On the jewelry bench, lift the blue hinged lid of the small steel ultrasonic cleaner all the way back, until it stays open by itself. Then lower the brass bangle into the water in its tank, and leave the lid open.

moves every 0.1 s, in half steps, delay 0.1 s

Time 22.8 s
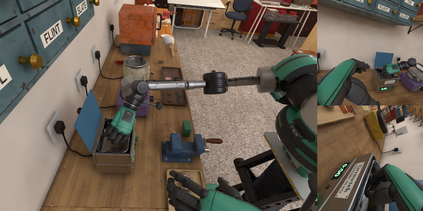C541 R471643359455589495501495400000t515540624i521555625m505554625r488550622l472553610e568606413 L529593300483559579598521506096t515512623i521394624m504394625r487393622l472396602e619628236

R500506500t500499500i500501500m500501500r500501500l500501500
Rt500499500i500502500r500502500l500502500
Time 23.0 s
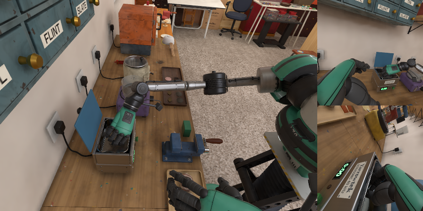C541 R471644359455589495501495400002t515539624i521556625m505555626r488551622l472553610e568606413 L529593300482559579598521506096t515512623i521394624m504394625r487393622l472396602e619628236

Rt500498500i500502500m500502500r500503500l500503500
Rt500498500i500503500m500502500r500503500l500503500
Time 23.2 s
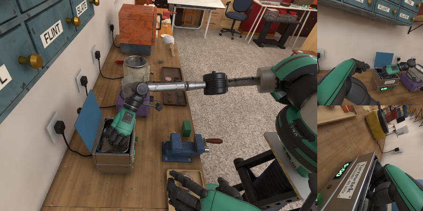C541 R471644359455589495501495400004t515537624i521557625m505556626r488552622l472555610e568606413 L529593300482559579598521506096t515512623i521394624m504394625r487393622l472396602e619628236

Rt500494500i500506501m500506500r500507500l500506500
Rt500491500i500508501m500509500r500511500l500509500
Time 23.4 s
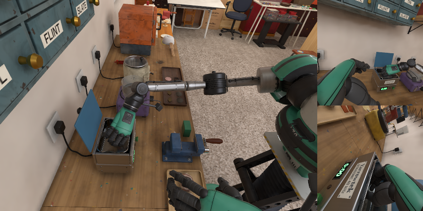C541 R471644359455589495500495400007t515536624i521559625m505557626r488554622l472556610e568606413 L529593300483559579598521506096t515512623i521394624m504394625r487393622l472396602e619628236

Ri500505500r500511500
Rl500508500
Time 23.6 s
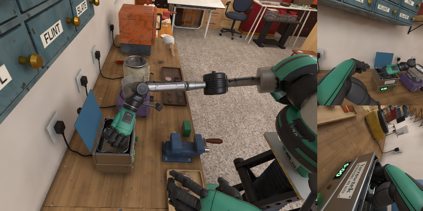C541 R471644359455589495500495400020t515530624i521565626m505564625r488563622l472563610e568606413 L529593300482559579598521506096t515512623i521394624m504394625r487393622l472396602e619628236

Ri500501500
hold
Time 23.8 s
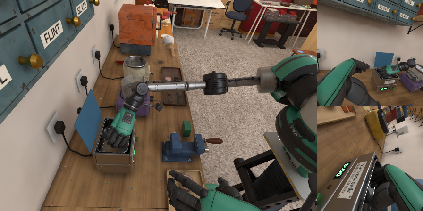C541 R471644359455589495500495400022t515528624i521565625m505566626r488565622l472567610e568606413 L529593300483559579598521506096t515512623i521394624m504394625r487393622l472396602e619628236

hold
Rm499500500
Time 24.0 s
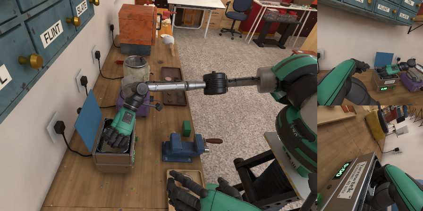C541 R471644359455589495500495400023t515528624i521566625m505566626r488566622l472568610e568606413 L529593300483559579598521506096t515512623i521394624m504394625r487393622l472396602e619628236

hold
hold
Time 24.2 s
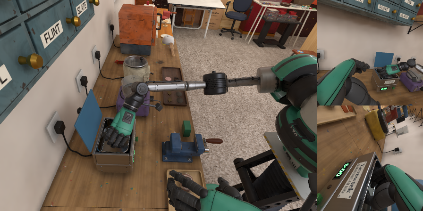C541 R471644359455589495500495400023t515528624i521566626m504566626r488566622l472568610e568606413 L529593300482559579598521506096t515512623i521394624m504394625r487393622l472396602e619628236

R501482499
R501462499
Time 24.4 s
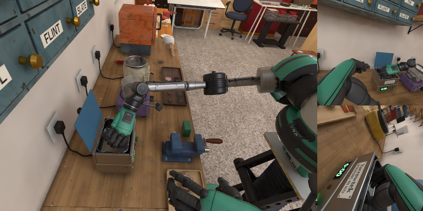C541 R471643359455589495500495400023t515528624i521566626m504566626r488566622l472568610e568606413 L529593300483559579598521506096t515512623i521394624m504394625r487393622l472396602e619628236

R500438500
R501424501t500499500i500501500m500501500r500501500l500501500
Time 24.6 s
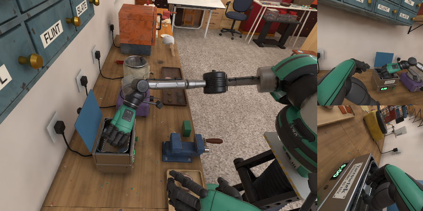C541 R471638359455589495500495400023t515528624i521566626m504566626r488566622l472568610e567604414 L529593300483559579598521506096t515512623i521394624m504394625r487393622l472396602e619628236

R506414500499502499500
R513414501496506496500t500497500i500502500m500503500r500503500l500503500
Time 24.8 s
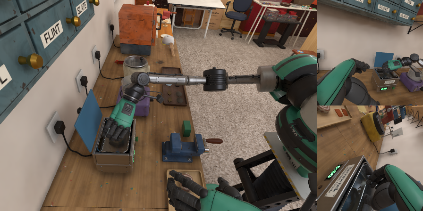C541 R471631359454589495500495400024t515528624i521566626m504566626r488566622l472568610e567603414 L529593300483559579598521506096t515512623i521394624m504394625r487393622l472396602e619628236

R531420502488512492500t500496500i500504500m500504500r500504500l500504500
R548426504481518488500t500498500i500502500m500502500r500503500l500502500e515504558
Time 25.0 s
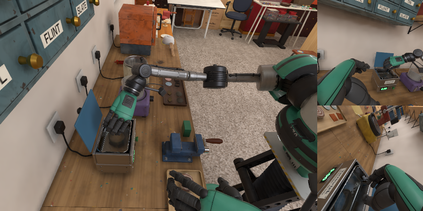C541 R472623359456590494498493400026t515526624i521567626m504568626r488568622l472570610e566600415 L529593299483559579598521506096t515512623i521394624m504394625r487393622l472396602e619628236

R561442508475522485500t500494500i500506500m500505500r500506500l500506500e524518569
R564456513474524484500t500498500i500502500m500502500r500502500l500502500e531524570
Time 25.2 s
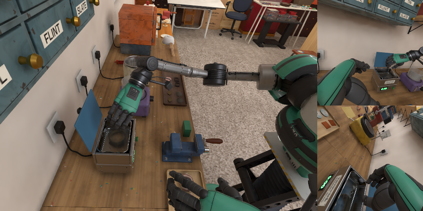C541 R480614360460591490488484402031t515524624i521570626m504570626r488571622l472572610e569601425 L529593299483559579598521506096t515512623i521394624m504394625r487393622l472396602e619628236

R566472518474524484500t500493500i500507500m500507500r500507500l500507500
R564480519473524483500t500498500i500501500m500502500r500501500l500501500
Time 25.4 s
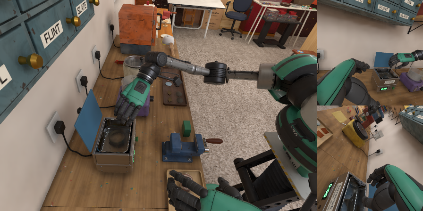C541 R487611361464592485479476405037t515521624i521573626m504573626r488573622l472575610e572604431 L529593300483559579598521506096t515512623i521394624m504394625r487393622l472396602e619628236

R564484519473524483500t500493500i500506500m500506500r500506500l500506500
R563486520474524481500t500498500i500501500m500501500r500501500l501501499
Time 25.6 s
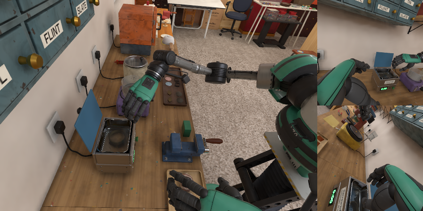C541 R491610363467592480472471409041t515519624i521574626m504575626r488575622l472577610e575606435 L529593300483559579598521506096t515512623i521394624m504394625r487393622l472396602e619628236

R564486522475524482500t500493500i500507500m500506500r500507500l501507499
R563486520475524482500t501499500i500502500m501501500r500502500l500502500
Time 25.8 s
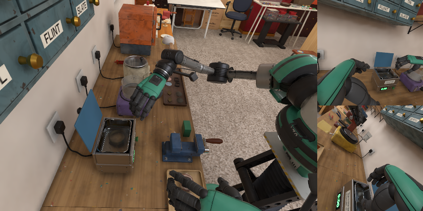C541 R500608365472592473460464416046t514516624i521577626m503577626r488578622l473580609e581610443 L529593300483559579598521506096t515512623i521394624m504394625r487393622l472396602e619628236

R551488515477520487500t501494500i500507500m501507500r500507500l500506500
R539492511483514489500t500494500i500506500m500507500r500506500
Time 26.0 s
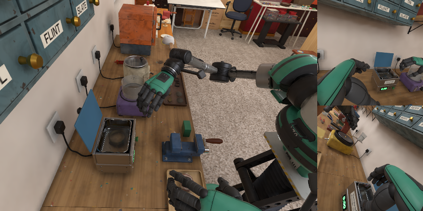C541 R504607367474592469453460421050t515514624i521580626m504579626r488580622l472582609e584611446 L529593300483559579598521506096t515512623i521394624m504394625r487393622l472396602e619628236

R519496506t500494500
R506498503
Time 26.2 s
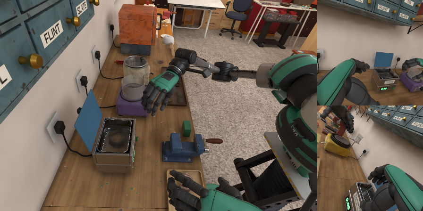C541 R508606368475590465449457426061t515509624i521585626m504585626r488585622l473585609e588612450 L529593300482559579598521506096t515512623i521394624m504394625r487393622l472396602e619628236

Rl500501500
hold
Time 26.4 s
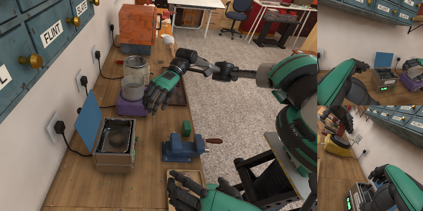C541 R508606368476591465449458425062t515508624i521585626m504586626r488586622l473586609e588612450 L529593300483559579598521506096t515512623i521394624m504394625r487393622l472396602e619628236

hold
Rl500501500
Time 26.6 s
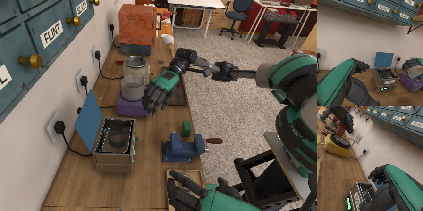C541 R508606368476591465449458425063t515508624i521585626m504586626r488586622l473586609e588612450 L529593300483559579598521506096t515512623i521394624m504394625r487393622l472396602e619628236

hold
Rl500501500
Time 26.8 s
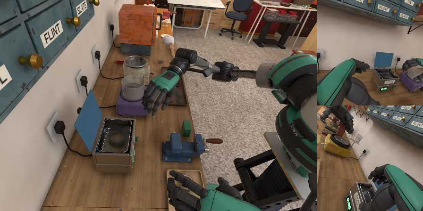C541 R508606368476591465449458425063t515508624i521585626m504586626r488586622l472587609e588612450 L529593300482559579598521506096t515512623i521394624m504394625r487393622l472396602e619628236

Rl500501500
hold
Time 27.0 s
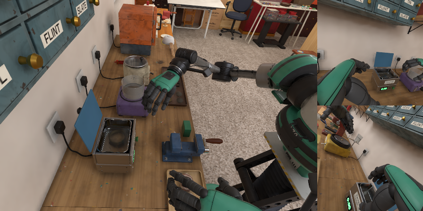C541 R508606368476591465449458425063t515508624i521585626m504586626r488586622l472588609e588612450 L529593300482559579598521506096t515512623i521394624m504394625r487393622l472396602e619628236

hold
hold
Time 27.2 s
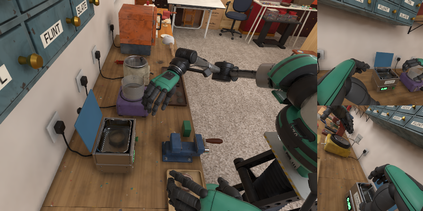C541 R508606368476591465449458425063t515508624i521585626m504586626r488586622l472588609e588612450 L529593300483559579598521506096t515512623i521394624m504394625r487393622l472396602e619628236

hold
hold
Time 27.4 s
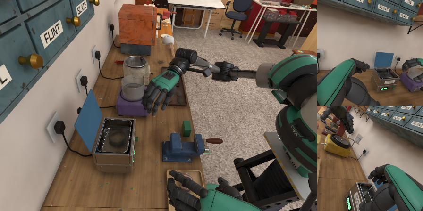C541 R508606368476591465449458425063t515508624i521585626m504586626r488586622l472588609e588612450 L529593300482559579598521506096t515512623i521394624m504394625r487393622l472396602e619628236

hold
hold
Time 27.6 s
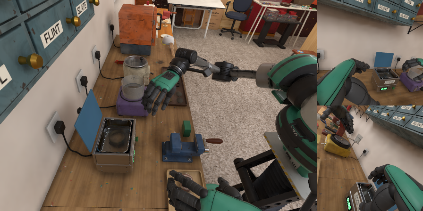C541 R508606368476591465449458425063t515508624i521585626m504586626r488586622l472588609e588612450 L529593300482559579598521506096t515512623i521394624m504394625r487393622l472396602e619628236

hold
hold
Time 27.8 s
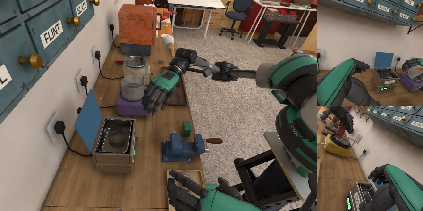C541 R508606368476591465449458425063t515508624i521585626m504586626r488586622l472588609e588612450 L529593300483559579598521506096t515512623i521394624m504394625r487393622l472396602e619628236

done
